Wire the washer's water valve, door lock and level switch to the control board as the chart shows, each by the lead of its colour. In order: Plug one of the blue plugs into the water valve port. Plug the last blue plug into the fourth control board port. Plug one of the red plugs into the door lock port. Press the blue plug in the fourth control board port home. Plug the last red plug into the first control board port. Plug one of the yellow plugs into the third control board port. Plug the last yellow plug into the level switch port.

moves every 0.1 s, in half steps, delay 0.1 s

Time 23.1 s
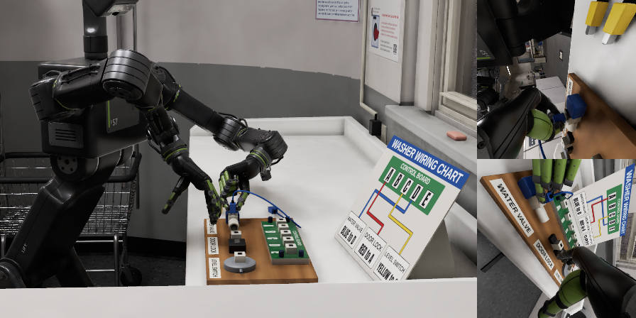C513 R470633684484581444598521503096t515488623i521606624m504606625r487607622l472604602e439545648 L495638722499561421600499498002t515464624i516440625m506455563r490457556l478458551e492610824

L498514500
hold
L498516500
hold
L496514499
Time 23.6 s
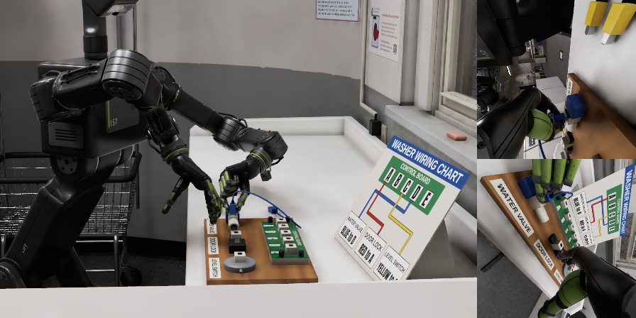C513 R470633684484581444598521503096t515488623i521606624m504606625r487607622l472604602e439545648 L495639722499561421600499498002t515464624i516440626m506455563r490457556l478458551e492610824

Lt507464481
L496510501
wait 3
L496512499
L496514499
hold
hold
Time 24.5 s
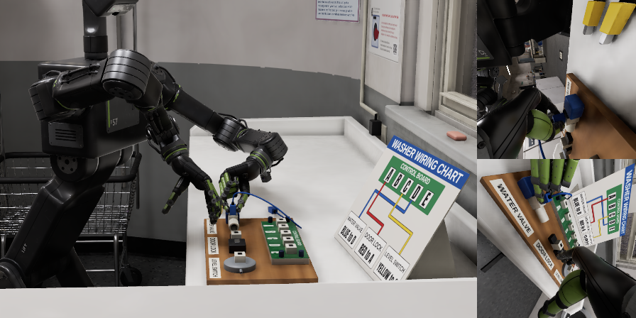C513 R470633684484581444598521503096t515488623i521606624m504606625r487607622l472604602e439545648 L495639722499561421600499498002t515464624i516440625m506455563r490457556l478458551e491610824

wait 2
L498510500
L498506500
L498502500
L498500500
L498498500
L498496500
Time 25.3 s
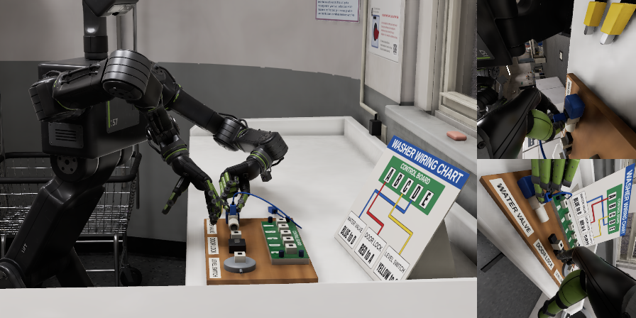C513 R470633684484581444598521503096t515488623i521606624m504606625r487607622l472604602e439545648 L495639722499562422600499497002t517464624i516440625m506455563r490457556l478458551e492610824

L498494500
Lt506467483i508534481e504492501
Lt504474489i505527487m500499499l500500499
Lt504475490i505525489
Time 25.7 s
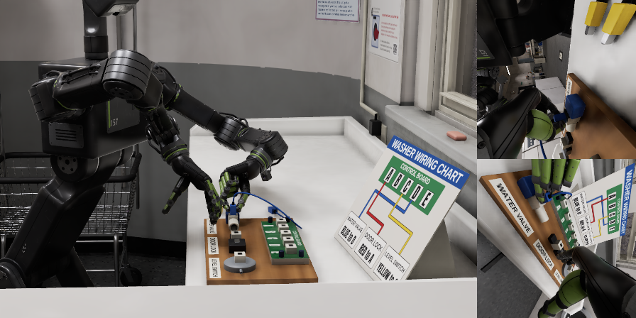C513 R470633684484582444598521503096t515488623i521606624m504606625r487607622l472604602e439545648 L495639722499562422600499497002t518464624i516440625m506455563r490457556l478458551e492609824

L498496500t504472488i506529486
Lt503475490i505526489
Lt502479492i504521491
L498498500t501493498i501507498
L498500500t500501500i500499500
Lt500503500i499497500
Lt500505500i499495500
Lt499511499i500490499m500499503r500502504l501502502
